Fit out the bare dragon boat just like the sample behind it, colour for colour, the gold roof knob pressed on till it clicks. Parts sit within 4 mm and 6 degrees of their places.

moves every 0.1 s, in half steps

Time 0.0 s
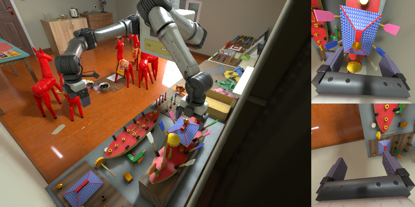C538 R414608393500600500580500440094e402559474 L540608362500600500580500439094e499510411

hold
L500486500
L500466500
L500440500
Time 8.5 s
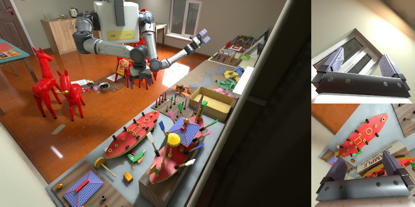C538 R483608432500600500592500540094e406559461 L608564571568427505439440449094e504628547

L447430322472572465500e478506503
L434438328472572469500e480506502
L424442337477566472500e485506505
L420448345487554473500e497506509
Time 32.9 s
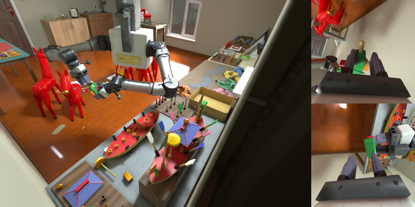C538 R393622461542590488587456477040e317600520 L407641454420557518488514402038e527618447

R486472557498500486500 L453498552497516518500
R492482540499500490500 L469498535498510513500
R497488524500500492500 L481498520498506507500
R498494513 L489498512499504504500
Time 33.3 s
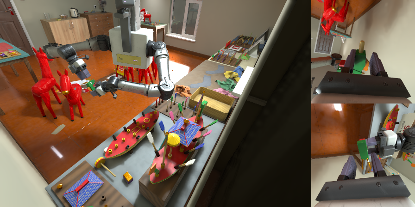C538 R391619469548587487584450477040e312599530 L401640461417551523480510403038e521623448

R497496505 L495500506499502503500
hold
R500500500
hold
hold
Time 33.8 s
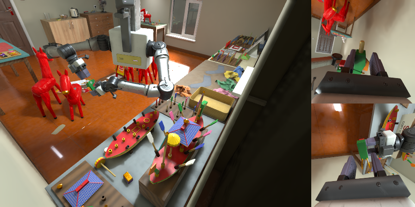C538 R391618470548587487584450477040e311599531 L400640462416550523479510403038e520623448

B500502504
B502506514
B505513528
B508520543
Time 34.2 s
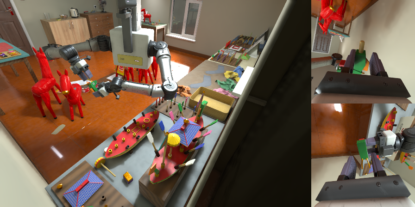C538 R398618464548587490585450481040e315599523 L408640457415550518485510402038e527623449

B512527556
B515531565
B517533571
B519533573
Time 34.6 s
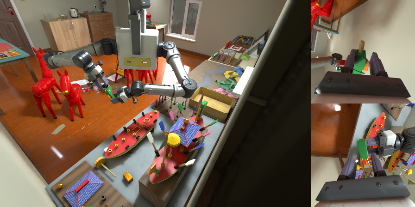C538 R430618445550587499587450498040e335599489 L442640440413550501504510401038e557623455

B521531573
B522528569
B520524562
B517519551
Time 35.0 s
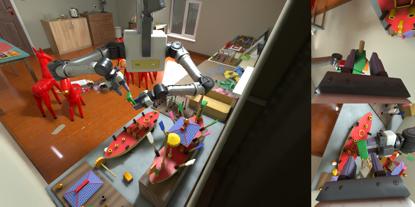C538 R464618430549587509585450515040e363599454 L476640427415550484524510403038e587623466

B514513539
B509508524
hold
hold
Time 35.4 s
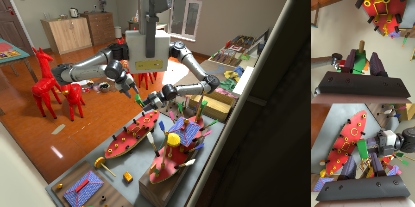C538 R474618427548587512584450521040e375599441 L486640424416550479529510405038e597623471

hold
hold
hold
hold
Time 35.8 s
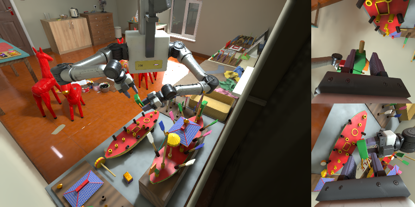C538 R473618427548587512584450520040e374599442 L485640425416550479529510405038e597623471

hold
hold
hold
R503504501
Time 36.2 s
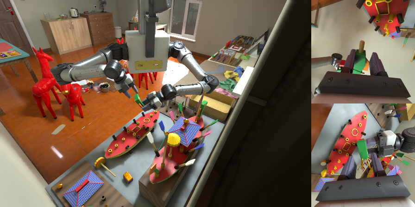C538 R473618427548587512584450520040e374599442 L485640425416550479529510405038e597623471

R514524504
R527546506497500499500
R531550507
R525540505
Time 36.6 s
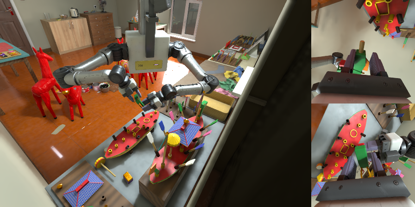C538 R478626428549587511584450521040e377603440 L485640425416550479529510405038e597623471

R513526502
R507514502
R503508501
hold
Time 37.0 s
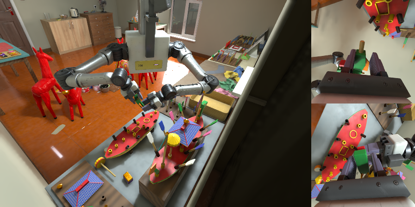C538 R480630428549587511584450521040e378605440 L485640425416550479529510405038e597623471

R500500500
hold
R500498500500500500460
R500500500
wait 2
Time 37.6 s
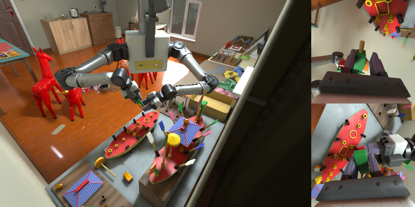C538 R480630428549587511584450521025e378605440 L485640425416550479529510405038e597623471

hold
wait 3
L500500500500500500514
L500500500500500500512
hold
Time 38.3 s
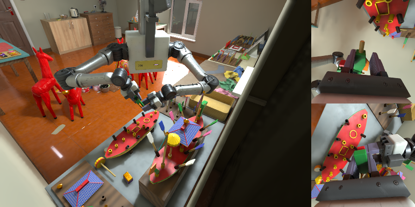C538 R480630428549587511584450521023e378605440 L485640425416550479529510405038e597623471

hold
hold
hold
L504496501
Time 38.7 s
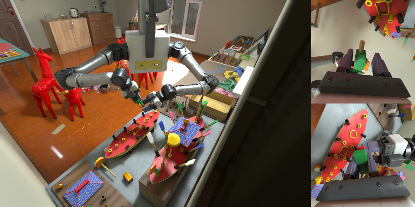C538 R480630428549587511584450521023e378605440 L485640425416550479529510405050e597623471

L511492501
L520486504
L530482508500502500500
L538474507501496497500
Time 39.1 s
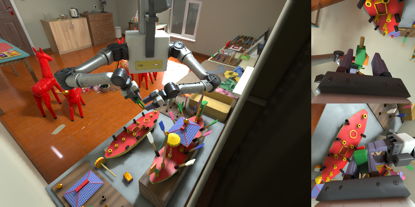C538 R479630428549587511584450521023e378605440 L490637426416550480529510405050e600622472

L541468504507484496500
R505504503501504502500 L540458500510476493500
R512510511499510504500 L532446494514470490500
R521514521499516509500 L526436490514468490500
